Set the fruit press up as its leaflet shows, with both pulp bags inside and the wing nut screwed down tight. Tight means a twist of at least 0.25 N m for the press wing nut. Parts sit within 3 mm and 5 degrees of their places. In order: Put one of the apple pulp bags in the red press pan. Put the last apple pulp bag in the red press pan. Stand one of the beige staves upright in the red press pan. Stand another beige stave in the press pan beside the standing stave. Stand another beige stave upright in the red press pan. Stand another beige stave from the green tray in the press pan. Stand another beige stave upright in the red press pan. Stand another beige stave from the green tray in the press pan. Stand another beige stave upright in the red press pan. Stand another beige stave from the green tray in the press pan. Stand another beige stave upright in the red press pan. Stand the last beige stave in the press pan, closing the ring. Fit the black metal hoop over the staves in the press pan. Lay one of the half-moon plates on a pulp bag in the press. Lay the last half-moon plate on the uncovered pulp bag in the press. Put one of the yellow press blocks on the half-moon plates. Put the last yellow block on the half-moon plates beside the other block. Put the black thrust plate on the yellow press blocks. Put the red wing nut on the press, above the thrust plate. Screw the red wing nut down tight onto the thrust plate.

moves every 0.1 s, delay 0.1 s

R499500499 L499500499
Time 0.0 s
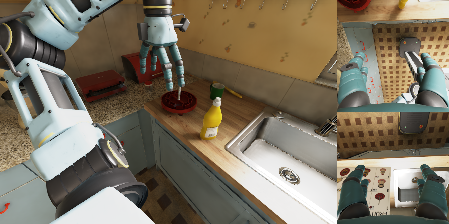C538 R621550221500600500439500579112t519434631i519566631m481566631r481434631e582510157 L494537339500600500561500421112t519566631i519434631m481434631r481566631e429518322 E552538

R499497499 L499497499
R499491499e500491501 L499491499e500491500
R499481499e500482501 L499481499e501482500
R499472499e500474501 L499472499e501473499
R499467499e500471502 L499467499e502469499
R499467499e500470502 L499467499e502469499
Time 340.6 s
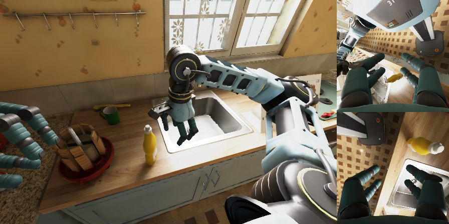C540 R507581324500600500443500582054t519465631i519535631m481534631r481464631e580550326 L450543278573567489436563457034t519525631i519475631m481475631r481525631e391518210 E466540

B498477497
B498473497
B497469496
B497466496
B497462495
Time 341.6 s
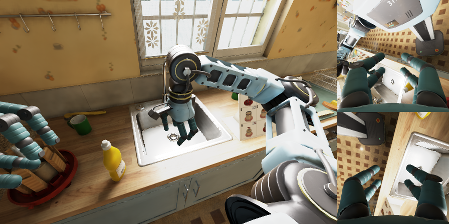C540 R507581324499600500443500582054t519465631i519535631m481534631r481464631e578550325 L450543278573567489435563457034t519525631i519475631m481475631r481525631e389518209 E466540

B495443493
B495441493
B494439492
B494437492
B494435492
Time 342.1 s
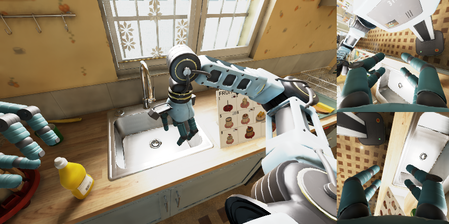C540 R507581324499600500443500582054t519465631i519535631m481534631r481464631e577550325 L450543278573567489435563457034t519525631i519475631m481475631r481525631e388518208 E466540

B494433492
B493432491
B493431491
B493430491
B494429491
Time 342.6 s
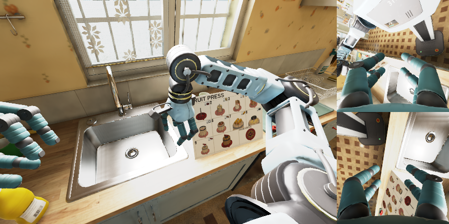C540 R507581324499600500443500582054t519465631i519535631m481534631r481464631e576550324 L450543278573567489435563457034t519525631i519475631m481475631r481525631e388518208 E466540

B493429491
B493429491
B493429492
B494429492
B493430491
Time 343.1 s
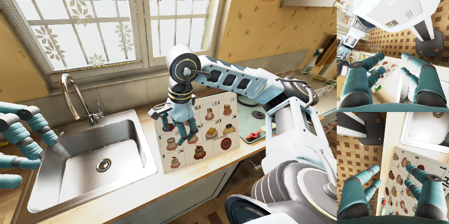C540 R507581324499600500443500582054t519465631i519535631m481534631r481464631e576550324 L450543278573567489435563457034t519525631i519475631m481475631r481525631e387518208 E466540

B493431491
B494432491
B494433492
B494435492
B494437492
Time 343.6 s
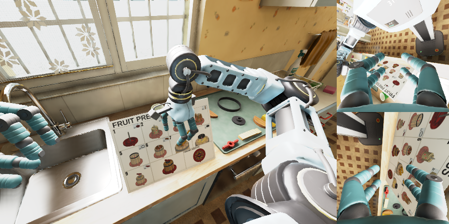C540 R507581324499600500443500582054t519465631i519535631m481534631r481464631e576550324 L450543278573567489435563457034t519525631i519475631m481475631r481525631e388518208 E466540

B494440492
B494442493
B495444493
B495446494
B495449494
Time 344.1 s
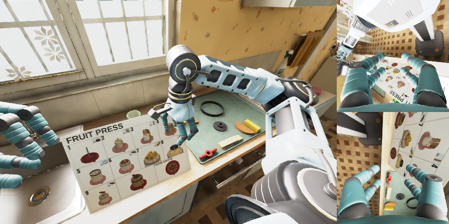C540 R507581324499600500443500582054t519465631i519535631m481534631r481464631e580550326 L450543278573567489435563457034t519525631i519475631m481475631r481525631e391518210 E466540

B496453494
B496456494
B496460495
B497463496
B497467496
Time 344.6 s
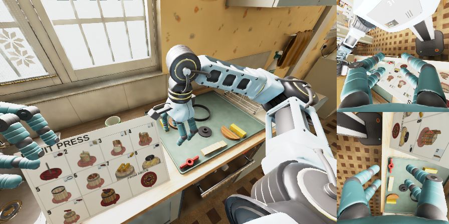C540 R507581324499600500443500582054t519465631i519535631m481534631r481464631e577550325 L450543278573567489435563457034t519525631i519475631m481475631r481525631e389518209 E466540

B497470496
B498474497
B498478497
B498483498
B499487498
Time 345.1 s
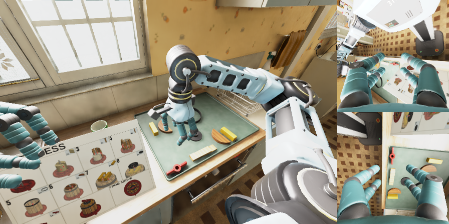C540 R507581324499600500443500582054t519465631i519535631m481534631r481464631e578550325 L450543278573567489435563457034t519525631i519475631m481475631r481525631e389518209 E466540

B500491499
hold
hold
hold
hold
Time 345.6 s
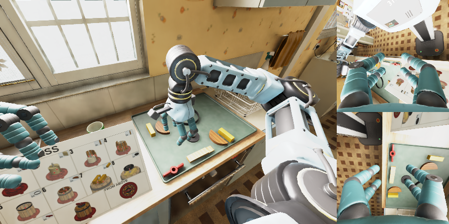C540 R507581324499600500443500582054t519465631i519535631m481534631r481464631e580550326 L450543278573567489435563457034t519525631i519475631m481475631r481525631e391518210 E466540

hold
hold
hold
hold
hold
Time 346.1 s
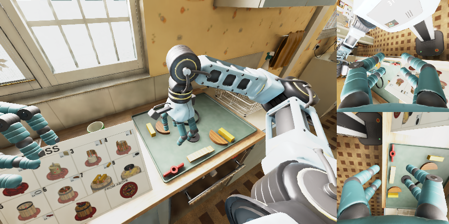C540 R507581324499600500443500582054t519465631i519535631m481534631r481464631e580550326 L450543278573567489435563457034t519525631i519475631m481475631r481525631e391518210 E466540

R504506501t500505501i500495500m500495501r500505500 L503508500
R510514505500501500500 L506519503
R520529511500502500500t500505500i500495500m500495500r500505500 L512536508
R530543518500504500500t500501500i500498500m500499500r500502500 L516549512
R538556523500505500500t500507498i500490498m500490498r500510498 L516549512
R543564526500505500500t500502500i500497500m500498500r500503500 L514540510500499500500
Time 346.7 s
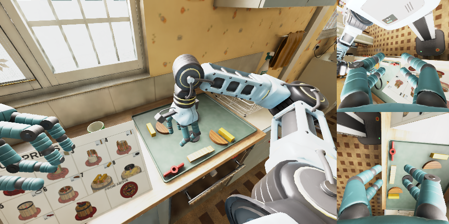C540 R512588327499600500445500583044t519470631i519531631m481530631r481469631e586552322 L453552280573567488435563457034t519525631i519475631m481475631r481525631e390521213 E466540

R546568527501505499500t500506499i500491498m500490498r500510498 L508525505
R546569527501505499500t500499501i500502501m500502501r500499501
R545566526501505499500r500498500 L501504499
R542561524501504500500
R533548519501504500500i500502500
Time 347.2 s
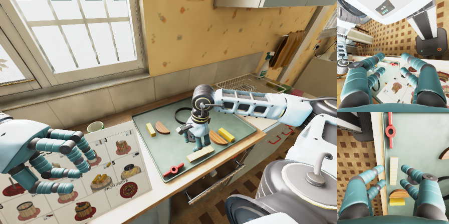C540 R528615338500600499451501587036t519474631i519526631m481525631r481475631e599555310 L456562283573567489436563457034t519525631i519475631m481475631r481525631e389523217 E466540

R524535513m500501500r500499500
R514519507
hold
R502502500
hold
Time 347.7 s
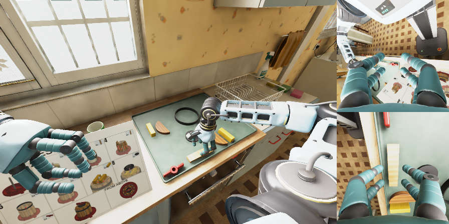C540 R538629344500600499454500589039t519473631i519528631m481527631r481473631e602555306 L456562283573567489436563457034t519525631i519475631m481475631r481525631e389523217 E466540

hold
R500509500501500500500
R500517501
R500525502
R500527502
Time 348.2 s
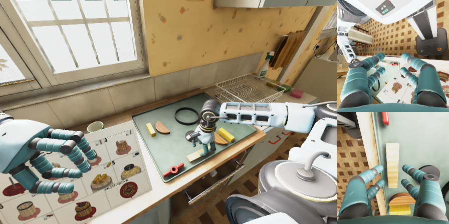C540 R538632345500600500454500589039t519473631i519528631m481527631r481473631e602555307 L456562283573567489436563457034t519525631i519475631m481475631r481525631e389523217 E466540

R500525501
R500522500
R500514499501500500500
R500507499
R498502501
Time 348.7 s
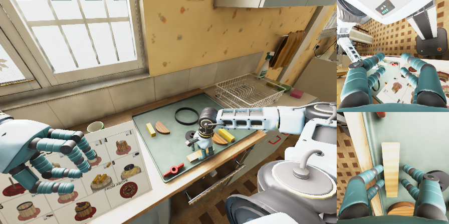C540 R538641345500600500454500589039t519473631i519528631m481527631r481473631e600557309 L456562283573567489436563457034t519525631i519475631m481475631r481525631e389523217 E466540

R497500503
R497499503
R498499502
R499501500
R500503499t500506500i500494500m500493500r500505500
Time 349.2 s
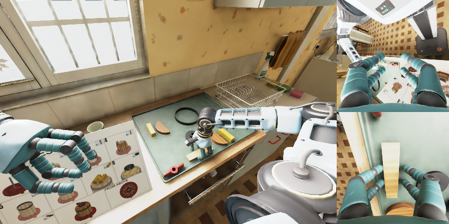C540 R537642347500600501454499589039t519473631i519528631m481527631r481473631e599558310 L456562283573567489436563457034t519525631i519475631m481475631r481525631e389523217 E466540

R501504498t500505499i500494499m500493498r500506499
R501503498t500515496i500479494m500478493r500521494
Rt500505500i500495500m500495500r500504500
Rt500504499i500493498m500493498r500507498
Rt500514495i500479492m500478492r500521492
Rt500523490i500465483m500465482r500534483
Rt500523489i500464481m500464480r500535482
hold
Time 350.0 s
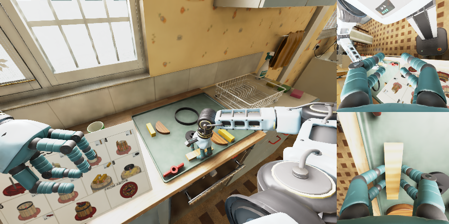C540 R537643347500600501454499589025t519480630i519521630m481520630r481479630e599558310 L456562283573567489436563457034t519525631i519475631m481475631r481525631e389523217 E466540

Rm500465481
Rt500522490
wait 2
R500491499
R499482498500501500500
R495469495499507501500
R488461490497516503500
R477459483494532506500
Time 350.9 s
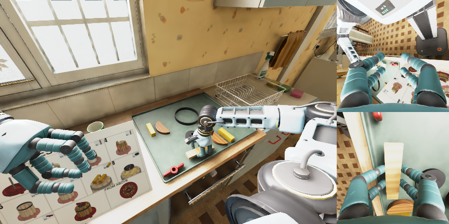C540 R537637346499600500457499590025t519480630i519521630m481520630r481479630e599557309 L456562283573567489436563457034t519525631i519475631m481475631r481525631e389523217 E466540

R467461475490546508500
R460463470486557509500
R456464466483563509500
R455464465480565507500
R454464464477565506500
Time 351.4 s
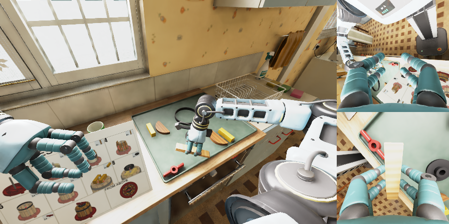C540 R525623337487599492514510599025t519480630i519521630m481520630r481479630e600555309 L456562283573567489436563457034t519525631i519475631m481475631r481525631e389523217 E466540

R454464464474564504500
R453463464472563503500
R453463464470562501500
R453463464467562499500e487499514 Le500500500
R453464464464560498500
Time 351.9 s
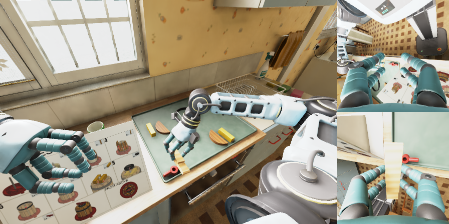C540 R504608322467592478584539536025t519480630i519521630m481520630r481479630e597556313 L456562283573567489436563457034t519525631i519475631m481475631r481525631e389523217 E466540

R453464464462559496500
R453464464460556495500
R455465465459553494500
R459468468461547493500
R465472472465540493500 L501500499
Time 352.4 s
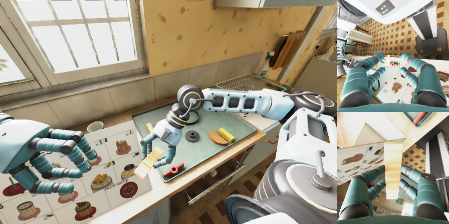C540 R486593308450579466580528448025t519480630i519521630m481520630r481479630e590556319 L456562283573567489436563457034t519525631i519475631m481475631r481525631e390523217 E466540

R473479478472530495500 L504505501
R481485484480521497500 L509510504
R489491490488512498500 L515517508
R495495495 L519522511
R498497498497502500500 L519522512
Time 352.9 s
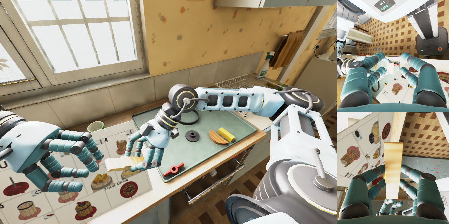C540 R477586301442572461558502418025t519480630i519521630m481520630r481479630e585556323 L459566285573567489436563457034t519525631i519475631m481475631r481525631e390523219 E466540

L516519510500500500500t500495500i500505500m500505500r500495500
L511512506
Lt500495500i500505500m500505500r500494500
Lt500495500i500505500m500505500r500494500
Lt500495500i500505500m500505500r500495500
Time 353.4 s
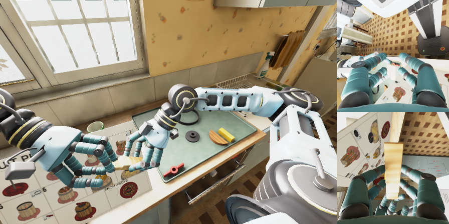C540 R476586301442571460557500418025t519480630i519521630m481520630r481479630e584556323 L464572288573567488436563457024t519520631i519480631m481480631r481520631e392525225 E466540

R500500498 Lt500495500i500505500m500505500r500495500
L500500499t500495500i500505500m500505500r500495500
Lt500495500i500505500m500505500r500495500
Rt500521491m500464480 Lt500495500i500505500m500505500r500495500
Lt500495500i500505500m500505500r500494500
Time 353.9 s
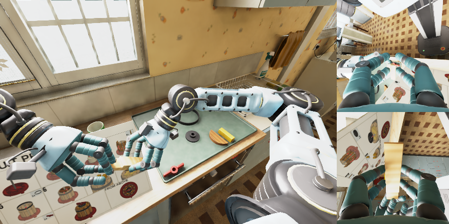C540 R476586301442571460557500418025t519480630i519521630m481520630r481479630e585556323 L464572288573567489436563457009t519512631i519487631m481487631r481513631e392525225 E466540

Lt500495500i500505500m500505500r500500499
Lt500495500i500505500m500500499r500500499
Lt500496500i500505500m500499500
Lt500495497i500508496m500510496r500488496
Lt500487492i500520488m500523489r500475488
Lt500480487i500530478m500533479r500465479
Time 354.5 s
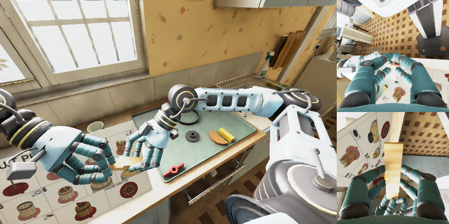C540 R476586301442571460557500418025t519480630i519521630m481520630r481479630e585556323 L464572288573567489436563457000t519505631i519493631m481490631r481512631e392525225 E466540

Lt500479486i500532476m500535476r500464475
hold
Li500531477
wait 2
Rt500511496i500480492m500480492r500519493
R501499499t501500500i500501500m500499500r500499500
Rt500498500i500502500m500502500r500498500
R501498500t500496500i500504500m500504500r500496500
R505493502t500490500i500510500m500511500r500490500
R511488506t500487500i500512500m500513500r500488500
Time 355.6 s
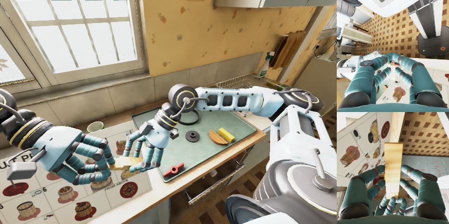C540 R477586301442571460557500418033t519476630i519525631m481524631r481475630e585556323 L464572288573567489436563457000t519504629i519495630m481490631r481510631e392525225 E466540

R520483515502500499500t500491500i500509500m500510500r500491500 Lr500465476
R528484526503501498500t500506501i500493500m500493500r500506501 L500499498500501500500
R534497540506502494500t500512501i500488500m500488500r500511501 L495499495502503502500
R538514553509503491500m500488500r500512500 L487499490504506505500
R540527562511504489500t500504500i500496500m500496500r500505500 L473498481508513511500e499490485
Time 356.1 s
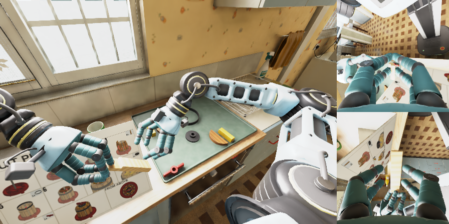C540 R486582311443574464556502417035t519475631i519526631m481525631r481474631e591554319 L463572288573568488434563458000t519504629i519495630m481490631r481510631e392525225 E466540

R541533566512505488500t500507498i500489497m500489497r500511497 L459498473511520517500
R542536567513505487500t500505500i500496500m500496500r500504500 L444497463514528523500
R543537567514505487500i500496500r500504500 L433497455514535527500
R543537567514505486500t500505499i500492498m500492498r500509498 L425497450513540530500
R542537568514506486500t500514494i500479491m500478491r500522491 L422497448510544531500e496495461
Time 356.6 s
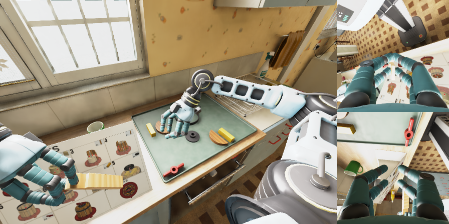C540 R502595338454586480551508414020t519482631i519518630m481518631r481482630e595555314 L444572276548586482412547493000t519504629i519495630m481490631r481510631e390521216 E466540

R542537568514506486500t500499500i500501501m500501501r500499501 L421497448506546531500e496499461
R542538568515506487500 L421497448502547531500e496503461
R543538568515505487500r500489504 L421497448498547530500e494510460
R543538568515505487500 L423498449494546530500e494515459
R543538568515506486500 L429498452492542527500
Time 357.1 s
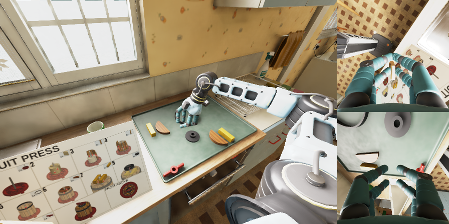C540 R519610366468595499547515413018t519483630i519516631m481516631r481484631e594556315 L411572255496597476415510552000t519504629i519495630m481490631r481510631e388522199 E466540

R542537568515506487500e484506514 L438498458490536524500e498518463
R540535564514506487500e482506515 L453499468490527519500e501511470
R536532559513505489500 L468499477492519514500e503505479
R529525546511504491500 L483499487495511509500e503500488
R521518533508502493500 L492499493
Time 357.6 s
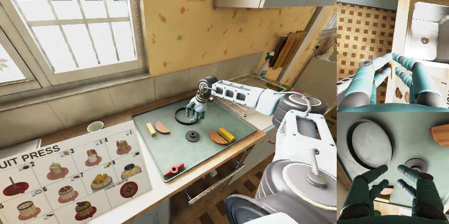C540 R533623390483597515544521413019t519482631i519518631m481518631r481482631e588559321 L391571243462589475441498581000t519504629i519495630m481490631r481510631e387529184 E466540

R513510518
R507505508503501497500
hold
hold
hold
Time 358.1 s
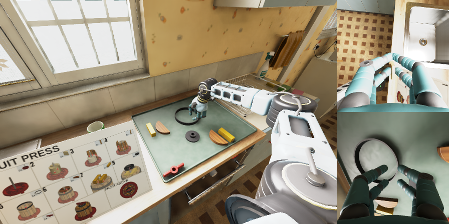C540 R539628399489597522543524413019t519482631i519518631m481518631r481482631e585560323 L388571241457587475445497584000t519504629i519495630m481490631r481510631e387529182 E466540

R500508500501500500500
R501517501
R501526502
R502531502501500500500
R501530500
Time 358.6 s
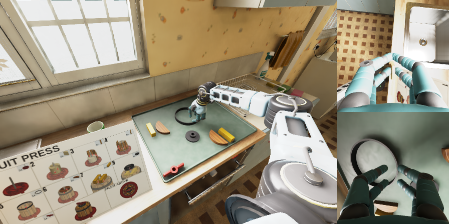C540 R539633399489597522543525413019t519482631i519518631m481518631r481482631e584561323 L388571241457587475445497584000t519504629i519495630m481490631r481510631e387529182 E466540

R501526499t500504500i500495500m500495500r500505500
R500517499
Rm500495500
R500503499t500504500i500495500m500495500r500505500
Rt500504500i500495500m500500499r500505500
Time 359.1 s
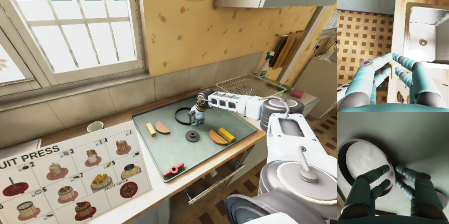C540 R539642400489597523543525414012t519486631i519514631m481514631r481487631e582564324 L388571241457587475445497584000t519504629i519495630m481490631r481510631e387529182 E466540

Rm500500499r500505500
Rt500504500i500495500r500505500
Rt500504500i500500501r500505500
Rt500504500i500501500m500501500r500504500
Rt500503498i500492496m500493498r500506497
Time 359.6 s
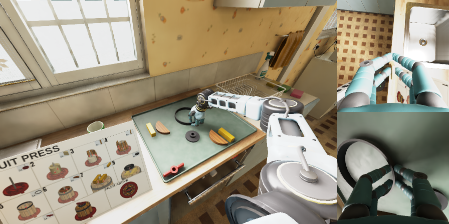C540 R539642400489597523543525414003t519491631i519509632m481513631r481493631e582564324 L388571241457587475445497584000t519504629i519495630m481490631r481510631e387529182 E466540

Rt500512493i500477487m500479490r500519488
Rt500518488i500467478m500469482r500528480
Ri500469480m500472483
Rt500518490i500471481m500473484r500526482
Rm500474485
R499497499
hold
R500497499
hold
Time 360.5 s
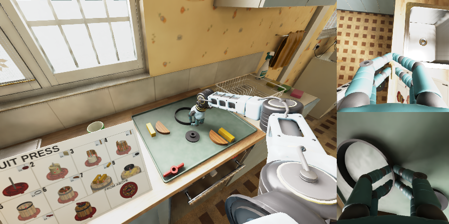C540 R539642400489597523543525413000t519493629i519507630m481510630r481496630e582564324 L388571241457587475445497584000t519504629i519495630m481490631r481510631e387529182 E466540

hold
R500490498
R500480497
R497463493500498500500
R493449488500495500500t500519489i500470480m500473483r500528480
R486437476500490500500t500522487i500468477m500470480r500531476
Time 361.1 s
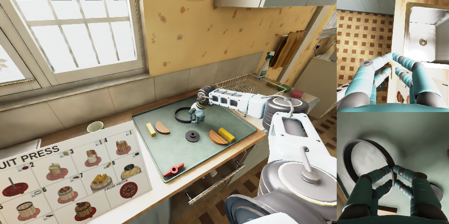C540 R539636399489597522544525414000t518492630i519506630m481510629r481496630e583563323 L389571241457587475445497584000t519504629i519495630m481490631r481510631e387529182 E466540

R479429466500486500500i500468478m500470481
R474426458499483499500
R472425455499481499500
R471425454499480499500
R471425454499480500500
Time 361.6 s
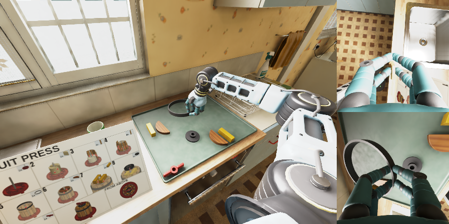C540 R530608386486597519561524424000t518492630i519506630m481509629r481496630e590557319 L388571241457587475445497583000t519504629i519495630m481490631r481510631e387529182 E466540

R471425453499480500500
R471427451499480501500
R471431446499480501500e492485505
R470437440499480501500
R469445433500480501500
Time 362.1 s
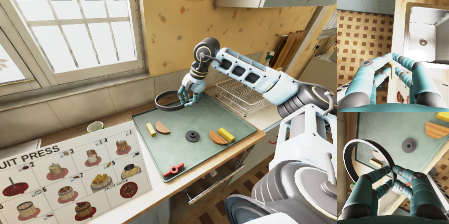C540 R518580367482597514579523443000t518492630i519506630m481509629r481496630e590552319 L388571241457587475445497583000t519504629i519495630m481490631r481510631e387529182 E466540

R468452428500480501500
R467458425500480501500
R468461424500480501500
R470464427500481501500t501522487i499469479m499471482
R473467433499483502500e475482512
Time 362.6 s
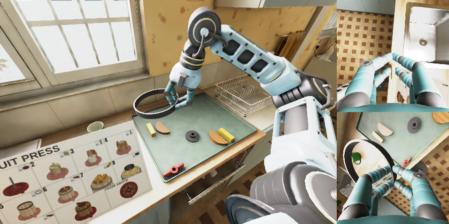C540 R507564342479597510590524463000t518492630i519506630m481509629r481496630e585546323 L388571241457587475445497583000t519504629i519495630m481490631r481510631e387529183 E466540

R479474446499487502500e479481508
R485481461499490502500e484487506
R492489477e491492503
hold
hold
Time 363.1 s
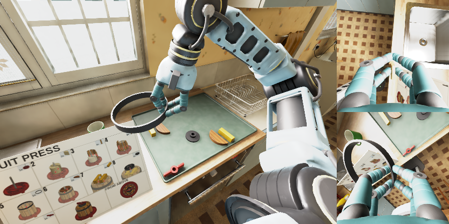C540 R498554322476597506595525480000t518492630i519506630m481509629r481496630e577540327 L389571241457587475445497584000t519504629i519495630m481490631r481510631e388529183 E466540

hold
Ri499470479m499472482r499532475
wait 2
R501499498
R501500498
hold
Rt501522486i499470480m499472483r499532475
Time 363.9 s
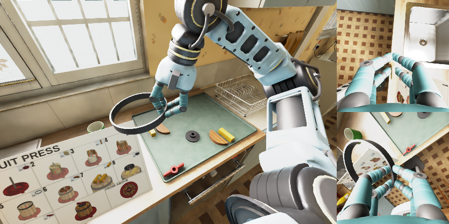C540 R498554321476597506595525480000t518492630i519506630m481509629r481496630e576540326 L388571241457587475445497584000t519504629i519495630m481490631r481510631e387529183 E466540

R501499499i499470480m499472483r499532475
Ri499470480m499472483r499532475
Ri499470480m499472483r499532475
Ri499470480m499472483r499532475
Ri499470480m499472483r499532475 B500501500
Ri499470480m499472483r499532475 B500504500
Ri499470480m499472483r499532475 B501509501
Ri499470480m499472482r499532474 B502514501
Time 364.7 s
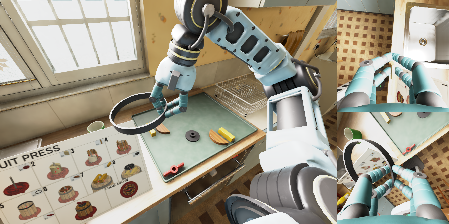C540 R498554321476597505595525480000t518492630i519506630m481509629r481496630e576540326 L388571241457587475445497584000t519504629i519495630m481490631r481510631e387529182 E466540

Ri499470480m499472483r499532474 B502518501
Ri499470480m498472483r499532474 B502523501
Ri498470480m498472483r499532474 B503528502
Ri498470480m498472483r499532474 B503532502
Ri498470480m498472483r499532474 B504536503
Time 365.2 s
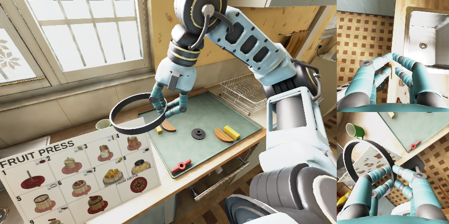C540 R498554321476597505595525480000t518492630i519506630m481509629r481496630e576540326 L388571241457587475445497583000t519504629i519495630m481490631r481510631e387529182 E466540

Ri498470480m498472483r499532474 B504540503
Ri498470480m498472483r498532474 B505544503
Ri498470480m498472483r498532474 B505548503
Ri498470480m498472483r498532474 B505552504
Rt502523486i498470480m498472483r498532474 B505555504
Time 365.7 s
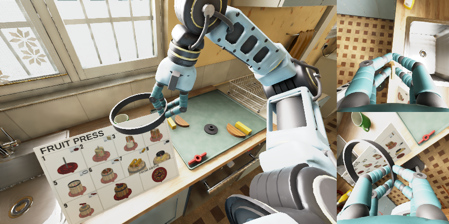C540 R498554321476597505595525480000t518492630i519506630m481509629r481496630e576540326 L388571241457587475445497584000t519504629i519495630m481490631r481510631e387529182 E466540

Ri498470481m498472483r498532474 B506558504
Ri498470481m498472483r498532474 B506560504
Ri498470480m498472483r498532474 B506563504
Ri498470480m498472483r498532474 B506565504
Ri498470480m498472483r498532474 B507567504
